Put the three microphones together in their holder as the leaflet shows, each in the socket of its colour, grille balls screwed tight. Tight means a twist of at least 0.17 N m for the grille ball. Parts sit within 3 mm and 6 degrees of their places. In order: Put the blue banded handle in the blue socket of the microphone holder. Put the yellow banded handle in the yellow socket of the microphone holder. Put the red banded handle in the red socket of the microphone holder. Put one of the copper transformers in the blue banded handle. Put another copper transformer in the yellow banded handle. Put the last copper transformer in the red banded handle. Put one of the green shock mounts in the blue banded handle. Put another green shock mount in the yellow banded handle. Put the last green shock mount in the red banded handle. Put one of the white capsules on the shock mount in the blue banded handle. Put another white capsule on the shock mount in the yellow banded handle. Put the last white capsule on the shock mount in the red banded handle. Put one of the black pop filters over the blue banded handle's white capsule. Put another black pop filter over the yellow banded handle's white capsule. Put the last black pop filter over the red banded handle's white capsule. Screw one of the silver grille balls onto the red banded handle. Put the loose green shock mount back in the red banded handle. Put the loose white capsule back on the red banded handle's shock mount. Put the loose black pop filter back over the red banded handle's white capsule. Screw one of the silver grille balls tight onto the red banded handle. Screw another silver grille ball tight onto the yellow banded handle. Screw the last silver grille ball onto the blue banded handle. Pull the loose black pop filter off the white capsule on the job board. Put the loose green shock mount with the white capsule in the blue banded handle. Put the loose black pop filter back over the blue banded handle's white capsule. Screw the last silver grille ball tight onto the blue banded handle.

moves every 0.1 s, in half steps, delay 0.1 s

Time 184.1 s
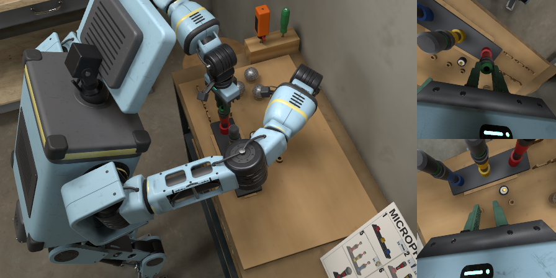C556 R526787452460592492482500598028e504738393 L490785472500600500441500580025e440712529

hold
hold
hold
hold
L501480503496500500500
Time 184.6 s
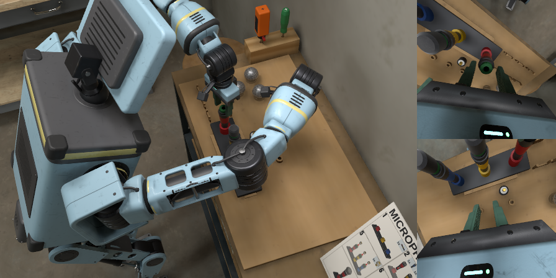C556 R526787452460592492482500598028e504738393 L490785472500600500441500580045e440712529

L502462504488500500500
L505462507478498499500
L506474510469498498500
L505480512463498499500e473530558
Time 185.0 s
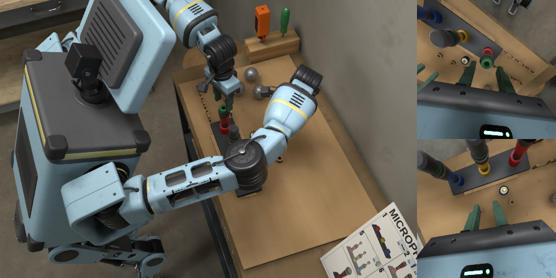C556 R526787452460592492482500598028e504738393 L491779473501599488440510579045e436714537

L505480512462498498496e472532556
L506480510462498498500e472534551
L506478510462500498500
L506478513462498498500
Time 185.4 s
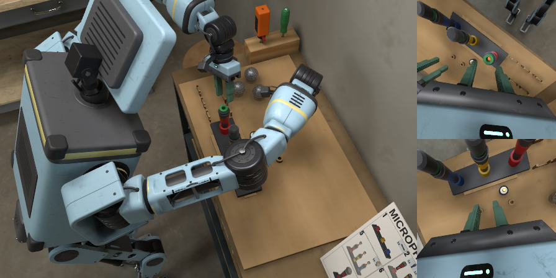C556 R526787452460592492482500598028e504738393 L492774476502591460439533572041e430722548

L506476513462498498500
L506478513462498498500
L506476513462498498500
L505476515462498498500
